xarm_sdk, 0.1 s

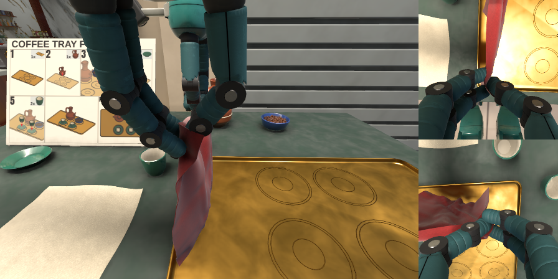R 463 22 175, 0 0 -100, 100 -2 0, 0, tips 0 -5 143, 12 1 143, -12 7 146. L 327 22 195, 21 -1 -98, -3 -100 0, 0, tips 0 6 147, 12 -6 148, -12 -4 148. Base. Head 0 30. Camera 199 0 261, 87 0 -50, 0 -100 0
right.set_servo_cartesian([463.3, 22.1, 175.5, -179.7, 0.2, 88.6])
right.set_gripper_position(0)
right.move_thumb(0.0, -4.9, 143.1)
right.move_index(11.5, 1.4, 143.2)
right.move_middle(-11.5, 6.6, 146.1)
left.set_servo_cartesian([327.4, 22.0, 195.1, 179.8, -12.2, -1.5])
left.set_gripper_position(0)
left.move_thumb(0.0, 5.8, 147.0)
left.move_index(11.5, -6.0, 148.0)
left.move_middle(-11.5, -4.4, 148.0)
base.move(0.0, 0.0, 0.0)
head.move(0.0, 29.9)

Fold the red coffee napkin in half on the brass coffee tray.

right.set_servo_cartesian([464.0, 22.2, 164.2, -179.9, 0.1, 88.6])
right.move_thumb(0.0, 2.6, 139.4)
right.move_index(11.5, 0.0, 142.3)
right.move_middle(-11.5, -1.7, 142.4)
left.set_servo_cartesian([328.2, 22.2, 186.4, 179.8, -12.2, -1.5])
left.move_thumb(0.0, -6.6, 141.3)
left.move_index(11.5, 4.7, 143.2)
left.move_middle(-11.5, 6.6, 143.4)
base.move(-0.1, 0.0, 0.0)
head.move(0.0, 29.8)
